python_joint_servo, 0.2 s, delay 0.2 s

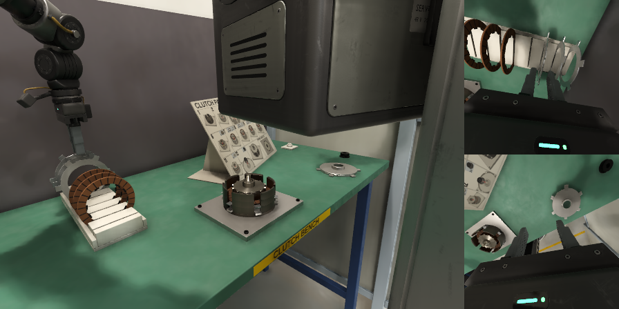R joints 117 41 -117 125 -72 12 -9, 443 -282 242, 0 0 -100, 0 -100 0, 58. L joints 105 41 -124 84 -68 14 59, 572 400 169, 0 0 -100, 95 30 0, 22. Torso joints 831. Base. Camera -177 302 328, 87 -40 -29, -43 -90 -4
right.servo_j([2.045, 0.717, -2.047, 2.178, -1.249, 0.202, -0.158])
right.gripper.move(0.058)
left.servo_j([1.840, 0.719, -2.159, 1.458, -1.188, 0.246, 1.029])
left.gripper.move(0.022)
torso.move(0.831)
base.move(0.000, 0.000, 0.000)

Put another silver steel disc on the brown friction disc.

left.servo_j([1.832, 0.721, -2.157, 1.460, -1.179, 0.238, 1.032])
